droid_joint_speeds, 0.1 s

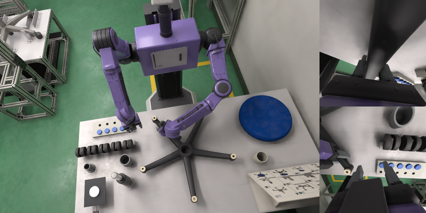R joints 155 4 -1 120 5 -41 -1, 433 -258 158, -1 1 -100, 24 -97 -1, 61. L joints 73 5 84 71 -45 -85 -60, 401 -114 27, -45 -32 -83, 59 -80 -1, 36. Torso joints 656. Base. Camera 862 -68 1211, -45 -3 -89, 13 99 -9

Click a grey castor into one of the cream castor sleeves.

[-0.41, 0.12, -0.23, -0.39, 0.07, 0.07, 0.11, 0.35, 0.00, 0.00, 0.00, 0.00, 0.00, 0.00, 0.00, 1.00, 0.000, 0.000, 0.000, 0.00]
